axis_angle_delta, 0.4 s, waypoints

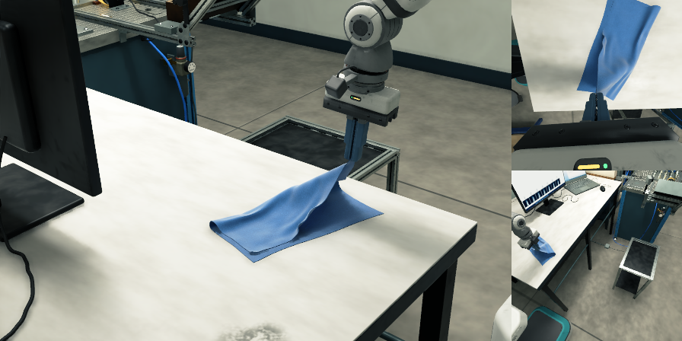R 486 37 115, 10 2 -99, 99 13 10, 2. Camera -68 900 616, 59 -66 -46, -76 -65 -3

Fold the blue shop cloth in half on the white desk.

position: 0.2 -1.8 -3.9; rotation: -0.49 -0.73 0.48 0.7
